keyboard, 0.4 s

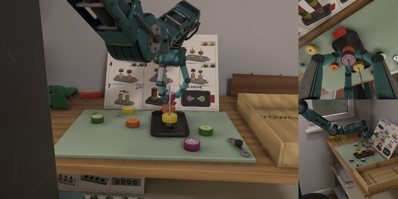R 61 230 841, 0 100 0, 48 0 -88, 35, tips 0 -25 152, 23 13 152, -23 13 152. Camera 331, 0 28 96, 100 0 0

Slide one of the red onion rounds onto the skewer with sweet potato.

> a1 f10 s1 x15
